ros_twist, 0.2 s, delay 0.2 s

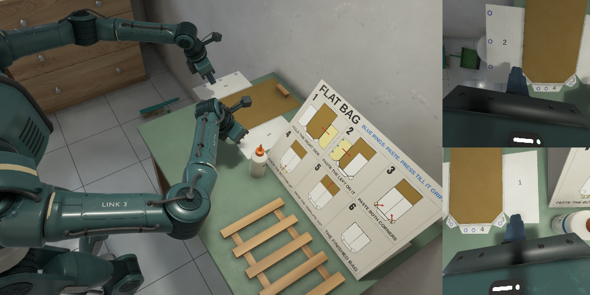R 629 -82 67, 56 9 -83, 18 -98 1, 0. L 667 165 82, 37 -6 -93, -17 -99 0, 0. Base. Camera 239 -613 837, 32 53 -79, 86 -51 1

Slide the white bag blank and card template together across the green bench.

right_twist: {linear: {x: 0.086, y: 0.023, z: -0.078}, angular: {x: -0.01, y: 0.30, z: 0.01}}
right_gripper: {position: 0.000}
left_twist: {linear: {x: 0.029, y: -0.002, z: -0.100}, angular: {x: 0.00, y: 0.01, z: 0.00}}
left_gripper: {position: 0.000}
cmd_vel: {linear: {x: 0.000, y: 0.000}, angular: {z: 0.00}}
